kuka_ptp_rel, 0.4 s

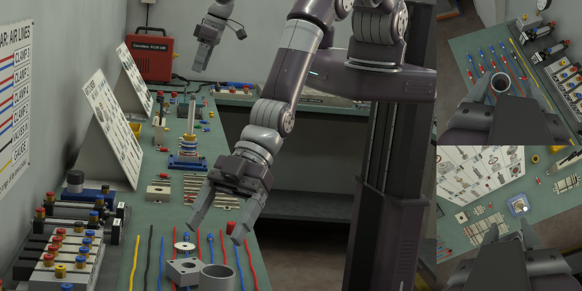R joints 27 -2 40 121 0 6 0, 337 -323 314, 23 -12 -97, -45 -89 1, 50. L joints 42 62 26 61 -1 -13 1, 525 603 164, 51 45 -73, 66 -75 0, 76. Torso joints 933. Base. Camera 830 1604 543, -28 -93 -22, -96 26 9

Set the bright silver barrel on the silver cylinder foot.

R: PTP_REL {A1 -0.15, A2 -0.05, A3 -0.03, A4 0.10, A5 -0.67, A6 -0.04, A7 0.81}
L: PTP_REL {A1 0.05, A2 0.06, A3 -0.04, A4 -0.05, A5 -0.23, A6 0.03, A7 0.20}
SET_base({forward 9.0, left 21.3, turn_left -0.08})
